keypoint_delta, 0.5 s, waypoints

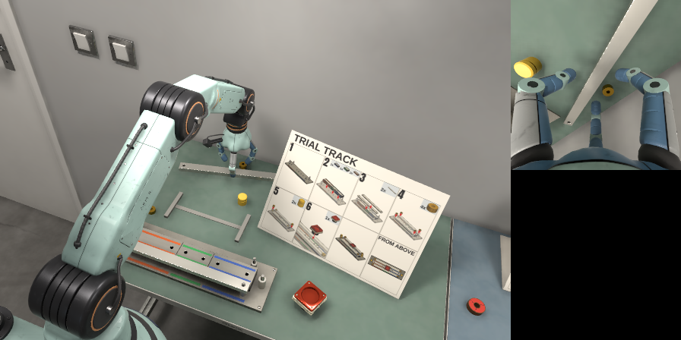R -5 959 961, 0 100 1, 13 -1 99, 66, tips 0 -41 146, 35 21 147, -35 21 146. Base. Camera 1011, 4 71 70, 100 -6 0

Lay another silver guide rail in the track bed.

R509537506504499502499501493t500500500i500500500m500500500
